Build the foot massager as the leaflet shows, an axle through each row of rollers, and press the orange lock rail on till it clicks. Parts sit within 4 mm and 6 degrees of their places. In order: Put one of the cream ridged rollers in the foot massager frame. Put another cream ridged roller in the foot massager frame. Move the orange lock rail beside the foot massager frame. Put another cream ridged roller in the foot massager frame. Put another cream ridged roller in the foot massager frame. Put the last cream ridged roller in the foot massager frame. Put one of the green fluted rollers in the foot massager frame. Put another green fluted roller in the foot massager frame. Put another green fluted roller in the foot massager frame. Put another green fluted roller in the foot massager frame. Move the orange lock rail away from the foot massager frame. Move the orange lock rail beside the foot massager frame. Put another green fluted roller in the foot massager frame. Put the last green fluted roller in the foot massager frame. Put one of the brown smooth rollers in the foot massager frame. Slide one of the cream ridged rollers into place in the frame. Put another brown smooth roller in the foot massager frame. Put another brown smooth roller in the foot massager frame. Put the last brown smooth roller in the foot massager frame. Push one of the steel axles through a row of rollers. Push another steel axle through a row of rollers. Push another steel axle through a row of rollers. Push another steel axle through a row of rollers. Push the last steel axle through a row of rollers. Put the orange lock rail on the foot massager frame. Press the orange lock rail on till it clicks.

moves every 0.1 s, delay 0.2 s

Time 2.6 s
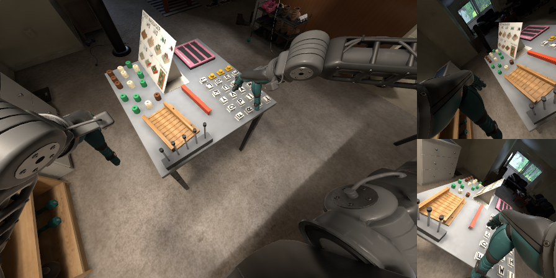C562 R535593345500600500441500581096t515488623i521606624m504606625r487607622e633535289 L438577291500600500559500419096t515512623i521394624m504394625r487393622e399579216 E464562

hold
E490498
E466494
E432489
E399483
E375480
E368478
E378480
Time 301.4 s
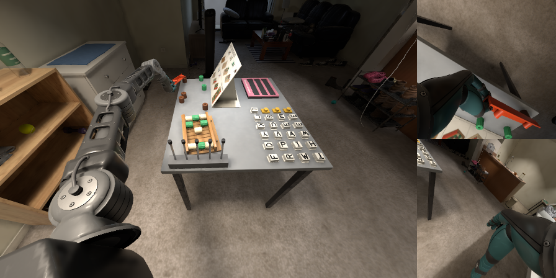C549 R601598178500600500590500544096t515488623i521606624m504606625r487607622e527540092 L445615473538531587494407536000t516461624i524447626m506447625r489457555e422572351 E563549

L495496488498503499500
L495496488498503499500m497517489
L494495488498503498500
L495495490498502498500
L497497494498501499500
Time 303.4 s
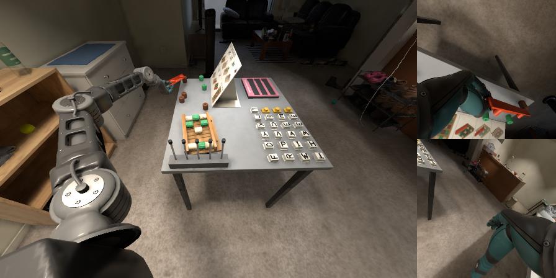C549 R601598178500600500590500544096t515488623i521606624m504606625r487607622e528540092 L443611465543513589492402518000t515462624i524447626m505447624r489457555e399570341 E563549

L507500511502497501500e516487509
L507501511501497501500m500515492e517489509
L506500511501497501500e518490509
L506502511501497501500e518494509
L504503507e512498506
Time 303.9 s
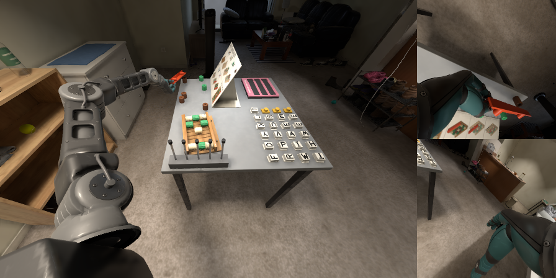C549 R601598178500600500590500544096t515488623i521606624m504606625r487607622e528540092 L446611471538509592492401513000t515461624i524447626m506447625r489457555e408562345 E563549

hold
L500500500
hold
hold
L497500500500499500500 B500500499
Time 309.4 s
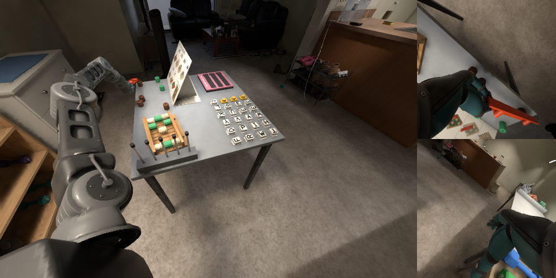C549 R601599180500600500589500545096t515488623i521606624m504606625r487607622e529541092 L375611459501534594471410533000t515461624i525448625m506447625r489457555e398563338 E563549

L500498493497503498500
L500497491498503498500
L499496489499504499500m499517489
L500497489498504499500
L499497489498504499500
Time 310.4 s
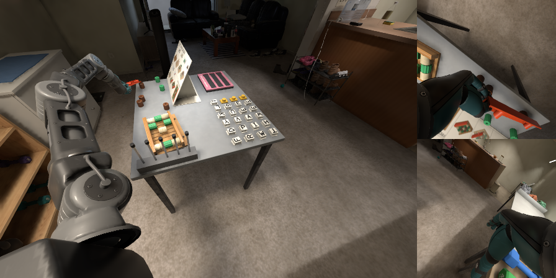C549 R601599180500600500589500545096t515488623i521606624m504606625r487607622e529541092 L374608450513541590474414543000t514461623i525448625m505447625r489457555e393559334 E563549

L499499495
hold
hold
hold
L501499497499502501500e496500496
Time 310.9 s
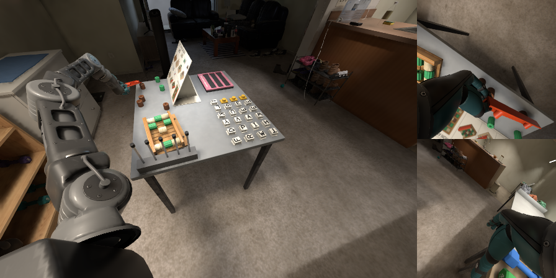C549 R601599180500600500589500545096t515488623i521606624m504606625r487607622e529541092 L374608448516542589476414544000t514461623i525448625m505447625r489457555e392558333 E563549

L503498493499504503500e492495492
L504498490499505505500
L505499488499505505500
L503498485499504503500
L501499483500504501500
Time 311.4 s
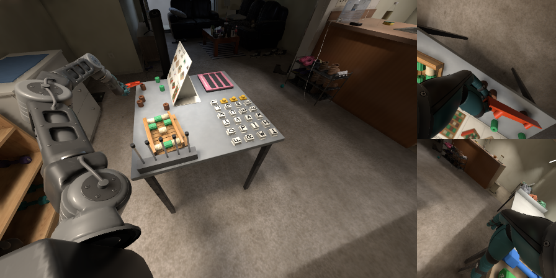C549 R601599180500600500589500545096t515488623i521606624m504606625r487607622e529540093 L377607447518544588483413547000t514461623i525448625m505447625r489457555e390556332 E563549

L500501481500504500500
L500501481500503499500
L500501481500503499500
L500500481500503499500
L500500480500503499500t506465482i494520490
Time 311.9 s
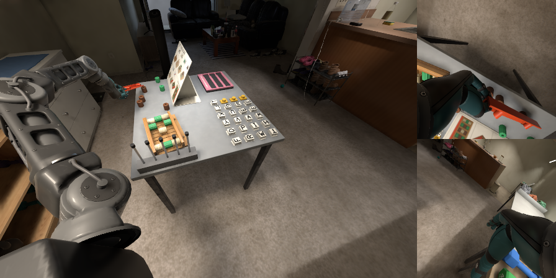C549 R601599180500600500589500545096t515488623i521606624m504606625r487607622e529540093 L378607437524544587487413548000t514461623i525448625m505447625r489457555e383549321 E563549

L499501480500503499500
L500501481500503499500
L500501481500503499500t506466482i495522489
L500500481500503499500
L500501482500503499500
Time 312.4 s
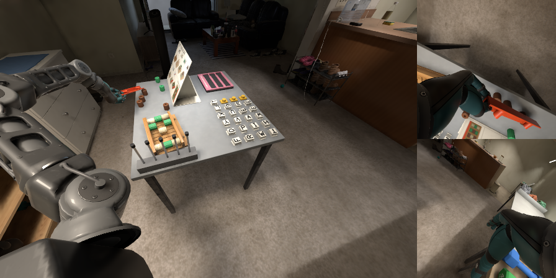C549 R601599180500600500589500545096t515488623i521606624m504606625r487607622e529540093 L378607427529543586488413548000t515461624i523447626m505447625r489457555e377547311 E563549

L500501485501502499500
L501501489503501499500
L501501494506499498500
L500501497507498498500
L500501499508498498500
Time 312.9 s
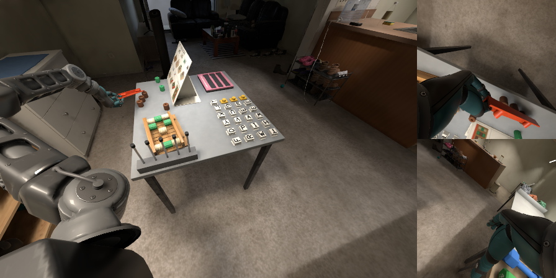C549 R601599180500600500589500545096t515488623i521606624m504606625r487607622e529540093 L378608420531540586488412545000t515461624i523447626m505447625r489457555e374546305 E563549

L500500500508498499500
L501501500508498499500
L500501499508498499500
L501499499508498499500t505465481m499515491
L502495500508499500500
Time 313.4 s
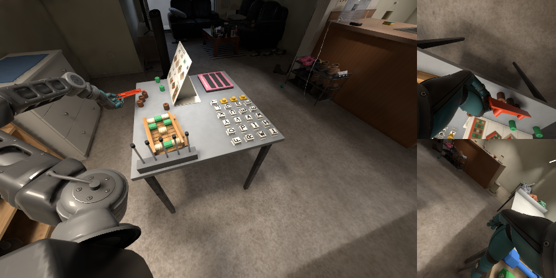C549 R601599180500600500589500545096t515488623i521606624m504606625r487607622e529540093 L378608420529527592484407532000t515461624i523447626m505448624r489457555e371548298 E563549

L507488505506500503500
L513483510503502506500
L524487516502502507500
L533496520503501505500
L538502523503501504500
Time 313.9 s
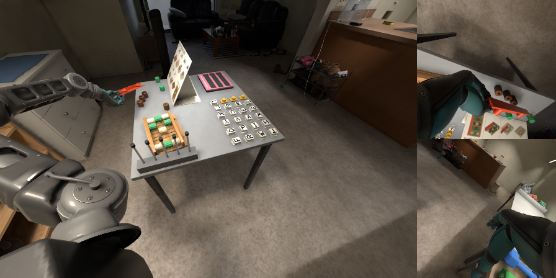C549 R601599180500600500589500545096t515488623i521606624m504606625r487607622e529540093 L382603423528519594488403523000t516461624i523447626m508448624r489457555e371547296 E563549

L537502523
L533503523e519490528
L529504523500499499500e518494527
L524505522499499498500e515500525
L520505519498499498500e512504522
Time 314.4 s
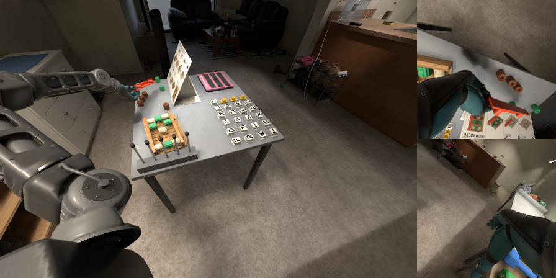C549 R601600180500600500589500545096t515488623i521606624m504606625r487607622e529541092 L398604432528518594493402521000t516461624i523447626m508448624r489457555e377541306 E563549

L516505515498499498500e509504517
L512504511e507503513
L506501506e504501507
Le501501502
Lt503465481i495521490m497514492
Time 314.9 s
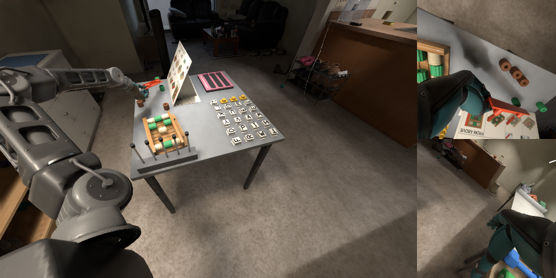C549 R601598180500600500589500545096t515488623i521606624m504606625r487607622e529540093 L409606442527520594490403524000t516461624i523447626m508448624r489457555e385541319 E563549

hold
L500500500500500500500
L499501503498500499500
L498502505496500499500
L498501506495501499500
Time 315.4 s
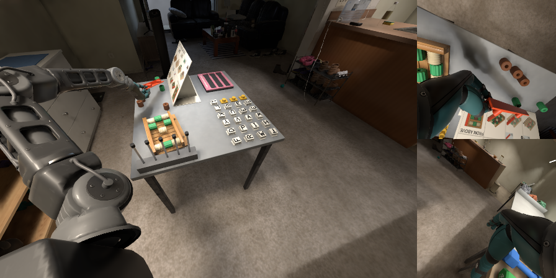C549 R601599180500600500589500545096t515488623i521606624m504606625r487607622e529541092 L407607441527520594490403524000t515462624i524448626m504448624r489457555e384542317 E563549

L498501505495501499500
L499500503495500499500
L500500501495500500500
L500499501495500500500
L499499501496500500500
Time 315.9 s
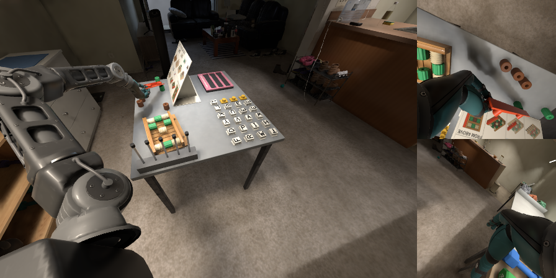C549 R601599180500600500589500545096t515488623i521606624m504606625r487607622e529541092 L406608443528529592488406533000t514462624i524448626m504448624r489457555e385545321 E563549

L500499501496501500500
L500499500496501500500
L500499500495500500500
L500499500495500500500
L500499501495500500500
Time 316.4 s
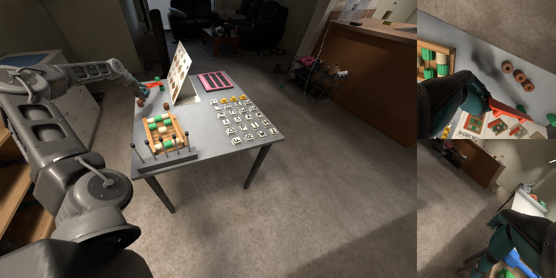C549 R601599180500600500589500545096t515488623i521606624m504606625r487607622e529541092 L406607443529536589489409540000t514461624i524448626m504447624r489457555e387546323 E563549

L500499500496500501500
L499500496497501501500
L499500491497502500500
L497500486498502499500
L497500483499502499500
